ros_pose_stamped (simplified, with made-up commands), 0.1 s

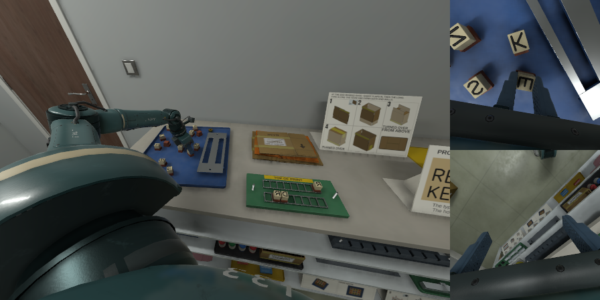R 306 -329 1148, 0 0 -100, 0 100 0, 110. L 402 610 897, 26 -3 -97, -9 -100 0, 24. Base. Head 44 38. Camera 91 60 1371, 57 55 -61, 70 -72 0
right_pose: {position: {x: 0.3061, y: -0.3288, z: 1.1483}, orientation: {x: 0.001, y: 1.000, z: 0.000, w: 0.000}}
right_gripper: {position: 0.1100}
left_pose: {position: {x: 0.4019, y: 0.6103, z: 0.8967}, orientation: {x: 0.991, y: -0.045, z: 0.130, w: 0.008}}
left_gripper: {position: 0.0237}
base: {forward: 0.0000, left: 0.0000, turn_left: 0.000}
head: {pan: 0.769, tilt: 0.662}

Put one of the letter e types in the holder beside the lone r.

right_pose: {position: {x: 0.3060, y: -0.3289, z: 1.1483}, orientation: {x: 0.001, y: 1.000, z: 0.000, w: 0.000}}
left_pose: {position: {x: 0.4054, y: 0.6049, z: 0.9231}, orientation: {x: 0.990, y: -0.047, z: 0.132, w: 0.006}}
left_gripper: {position: 0.0107}
base: {forward: 0.0000, left: -0.0001, turn_left: 0.000}
head: {pan: 0.766, tilt: 0.662}
